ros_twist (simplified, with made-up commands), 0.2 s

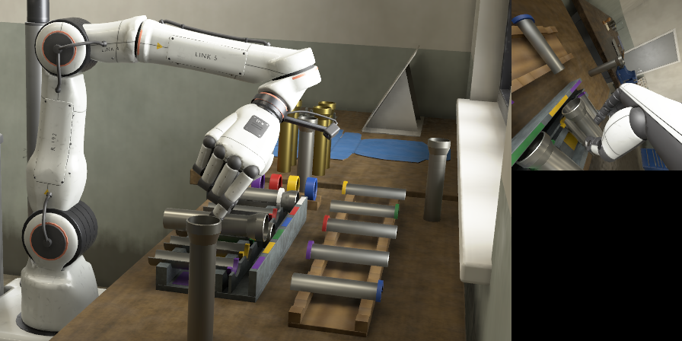R 400 -110 88, -43 -4 -90, 2 -100 3, 16, tips 22 40 177, 21 90 178, 9 64 89, -14 61 79, -31 59 72. Camera 750 -1450 495, -20 95 -23, 97 22 5

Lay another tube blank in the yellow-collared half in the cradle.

twist: {linear: {x: 0.005, y: -0.002, z: -0.046}, angular: {x: 0.01, y: 0.06, z: -0.01}}
gripper: {position: 0.001}
thumb: {thumb_x: 0.000, thumb_y: 0.000, thumb_z: 0.000}
index: {index_x: 0.000, index_y: 0.000, index_z: 0.000}
middle: {middle_x: 0.000, middle_y: 0.000, middle_z: 0.000}
ring: {ring_x: 0.000, ring_y: 0.000, ring_z: 0.000}
little: {little_x: 0.000, little_y: 0.000, little_z: 0.000}
